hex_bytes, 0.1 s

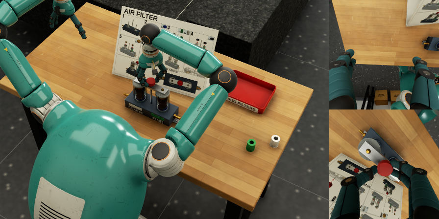R -50 1318 1242, 0 100 0, -96 0 -27, 25, tips 0 -21 144, 12 21 146, -12 21 146. L -380 1231 1438, 0 100 0, 87 0 -50, 126, tips 0 75 145, 12 -74 147, -12 -74 147. Base. Camera 2337, 0 77 64, 100 0 0

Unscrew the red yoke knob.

7FC7FD8007FC800558E9A800800800800800800800800800800800800800800800000800800800800800800800800800800800800
